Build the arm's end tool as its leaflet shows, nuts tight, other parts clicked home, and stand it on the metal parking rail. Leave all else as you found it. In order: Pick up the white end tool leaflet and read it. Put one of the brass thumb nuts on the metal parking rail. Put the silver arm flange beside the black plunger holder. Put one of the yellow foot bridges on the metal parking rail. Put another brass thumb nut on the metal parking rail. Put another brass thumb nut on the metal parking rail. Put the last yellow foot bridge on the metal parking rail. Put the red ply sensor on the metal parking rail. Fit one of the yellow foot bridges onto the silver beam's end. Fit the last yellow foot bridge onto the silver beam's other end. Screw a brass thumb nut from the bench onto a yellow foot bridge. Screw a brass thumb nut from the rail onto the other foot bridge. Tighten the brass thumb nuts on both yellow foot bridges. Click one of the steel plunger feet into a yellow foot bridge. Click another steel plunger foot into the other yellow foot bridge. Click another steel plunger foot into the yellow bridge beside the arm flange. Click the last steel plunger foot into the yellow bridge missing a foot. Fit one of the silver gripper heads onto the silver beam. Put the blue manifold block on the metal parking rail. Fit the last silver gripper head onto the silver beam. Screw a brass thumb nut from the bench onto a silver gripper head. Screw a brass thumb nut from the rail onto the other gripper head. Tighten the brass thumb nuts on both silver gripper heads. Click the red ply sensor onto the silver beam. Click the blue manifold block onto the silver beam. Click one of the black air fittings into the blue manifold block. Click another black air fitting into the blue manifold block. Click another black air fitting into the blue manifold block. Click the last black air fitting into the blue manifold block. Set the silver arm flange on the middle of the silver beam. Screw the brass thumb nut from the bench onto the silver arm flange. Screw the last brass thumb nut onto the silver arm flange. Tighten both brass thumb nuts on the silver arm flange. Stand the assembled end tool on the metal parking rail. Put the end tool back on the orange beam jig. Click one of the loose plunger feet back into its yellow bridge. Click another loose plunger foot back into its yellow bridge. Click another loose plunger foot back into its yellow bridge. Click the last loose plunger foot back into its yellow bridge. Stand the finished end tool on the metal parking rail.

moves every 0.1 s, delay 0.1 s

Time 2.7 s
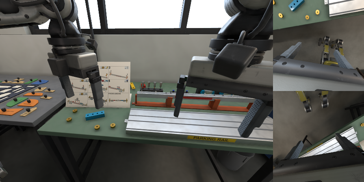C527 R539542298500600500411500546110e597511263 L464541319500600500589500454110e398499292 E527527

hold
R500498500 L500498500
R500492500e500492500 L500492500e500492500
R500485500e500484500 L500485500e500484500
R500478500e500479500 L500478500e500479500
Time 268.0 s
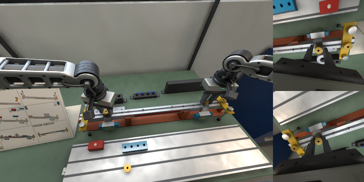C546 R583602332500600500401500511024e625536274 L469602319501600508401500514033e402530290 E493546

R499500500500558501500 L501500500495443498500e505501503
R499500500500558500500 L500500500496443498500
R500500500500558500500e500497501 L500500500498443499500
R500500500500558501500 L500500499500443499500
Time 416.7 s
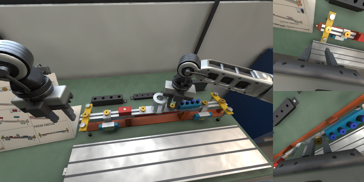C546 R543603328500600500594500465023e607552295 L441583300500600500599500512045e380524263 E493546

R500500499499557500500
R500500499500557500500
R500500499500558500500
R500501500500554500500
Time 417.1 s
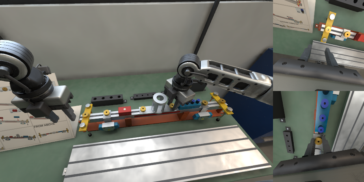C546 R543603328500600500536500407023e607553295 L441583300500600500599500512045e380524263 E493546

R500500500500534500500
hold
R500500500500502500500
hold
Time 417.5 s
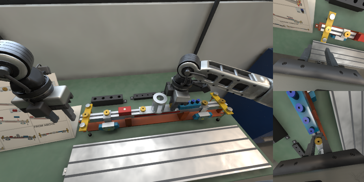C546 R543603328500600500495500400023e607555294 L441583300500600500599500512045e380524263 E493546

hold
R500500500500500500515
R500500500500500500510
hold
hold
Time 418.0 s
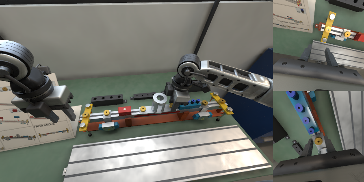C546 R543603328500600500495500400033e607555295 L441583300500600500599500512045e380524263 E493546

R500500500500496500500
R500500500500476500500
R500500500500455500500
R500500500500446500500
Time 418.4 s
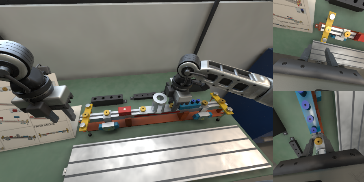C546 R543603328500600500510500400033e607555295 L441583300500600500599500512045e380524263 E493546

R500500500500444500500
R500500500500443500500e501492502
R500500500500443500500
R500500500500443500500
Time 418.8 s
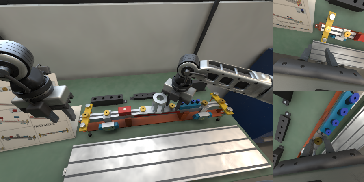C546 R543603328500600500585500448033e607553295 L441583300500600500599500512045e380524263 E493546

R500500500500443500500
R501500500500443500500
R500500500500443500500
R500500500500443500500
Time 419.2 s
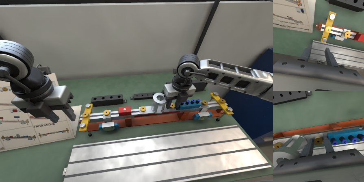C546 R543603328500600500596500529033e607551296 L441583300500600500599500512045e380524263 E493546

R500500500500443500500
R500500500500443500500
R500500500500443500500
R500500500500443500500e502492501
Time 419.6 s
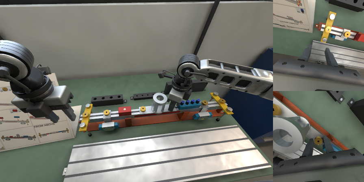C546 R543603328500600500542500591033e607549296 L441583300500600500599500512045e380524263 E493546

R500500500500443500500
R500500500500443500500
R500500500500443500500
R500500500500443500500
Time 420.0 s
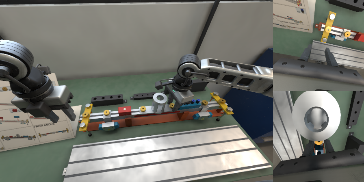C546 R543603328500600501470500595033e608547296 L441583300500600500599500512045e380524263 E493546

R500500500500443500500
R500500500500443500500
R500500500500443500500
R500500500500444500500
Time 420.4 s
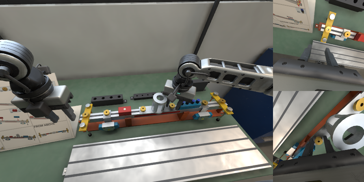C546 R543603327500600501405499531033e608546296 L441583300500600500599500512045e380524263 E493546

R500500500500444500500
R500500500500443499500
R500500500500446499500e498494503
R500500500500466500500
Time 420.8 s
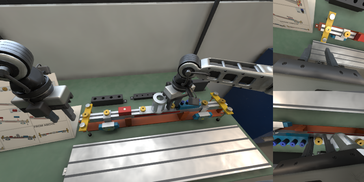C546 R543603327500600500413500451033e608545296 L441583300500600500599500512045e379524263 E493546

hold
R500500500
R500500500500500500500
hold
R500500500500500500467
hold
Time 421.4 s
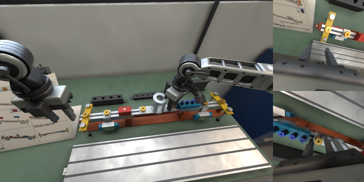C546 R543603328499600500424500434033e608543297 L441583300500600500599500512045e380524263 E493546

hold
hold
R500500500500504500500
R500500500500523500500
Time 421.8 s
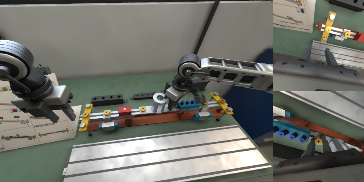C546 R543603328499600500424500435023e608543297 L441583300500600500599500512045e380524263 E493546

R500500500500544500500
R500500500500555500500
R500500500500557500500
R500500500500557500500
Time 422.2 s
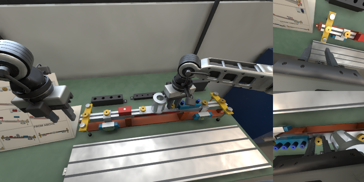C546 R543603328500600500401500483023e608545297 L441583300500600500599500512045e380524263 E493546

R500500500500557500500
R501500500500557500500
R501500500500557500500e500500500
R501500500500557500500
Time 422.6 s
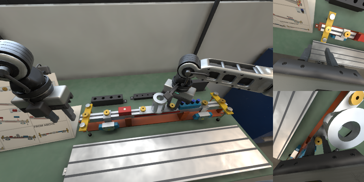C546 R543603327500600501415500553023e608547296 L441583300500600500599500512045e380524263 E493546

R501500500500557500500
R501500500500557500500
R501500500500557500500
R501500500500558500500
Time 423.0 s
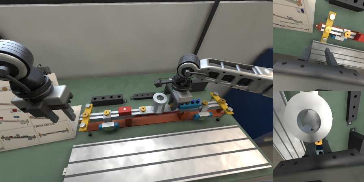C546 R543603328500600500494500600023e608548296 L441583300500600500599500512045e380524263 E493546

R501500500500558500500
R501500500500557500500
R501500500500557500500e501501499
R501500500500557500500
